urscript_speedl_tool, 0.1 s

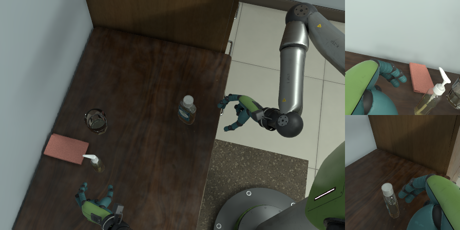R 189 1085 469, -64 76 -10, -13 2 99, 64, tips 15 7 125, 23 86 126, 6 86 125, -10 40 66, -21 39 60. L -221 1221 270, -1 56 83, 100 4 -1, 67, tips 15 -6 125, 24 -87 126, 6 -87 125, -10 -40 66, -22 -39 60. Camera 1338, 2 92 40, 100 -2 0

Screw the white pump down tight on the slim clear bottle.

speedl(in_tool([0.000, 0.000, 0.000, 0.00, 0.00, 0.00]), a=5) # right
rq_move(85) # right
set_thumb([0.000, 0.000, 0.000]) # right
set_index([0.000, 0.000, 0.000]) # right
set_middle([0.000, 0.000, 0.000]) # right
set_ring([0.000, 0.000, 0.000]) # right
set_little([0.000, 0.000, 0.000]) # right
speedl(in_tool([0.021, 0.045, -0.103, 0.00, 0.00, 0.00]), a=5) # left
rq_move(78) # left
set_thumb([0.000, 0.000, 0.000]) # left
set_index([0.000, 0.000, 0.000]) # left
set_middle([0.000, 0.000, 0.000]) # left
set_ring([0.000, 0.000, 0.000]) # left
set_little([0.000, 0.000, 0.000]) # left
